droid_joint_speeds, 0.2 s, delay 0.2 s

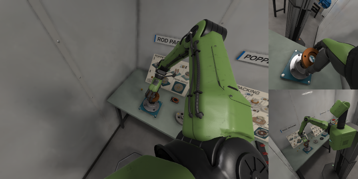R joints -62 140 83 59 32, 431 -351 163, 1 -4 -100, -44 90 -4, 89, tips 17 1 125, 22 105 124, 3 105 125, -23 93 123. Torso joints 799. Base. Head -26 49. Camera 122 -36 701, 59 -29 -75, -44 -90 0

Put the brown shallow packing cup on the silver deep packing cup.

[0.04, -0.01, -0.01, 0.06, 0.02, 0.23, 0.000, 0.000, 0.000, 0.000, 0.000, 0.000, 0.000, 0.000, 0.000, 0.000, 0.000, 0.000, -0.022, 0.000, 0.000, 0.00, 0.00, 0.00]
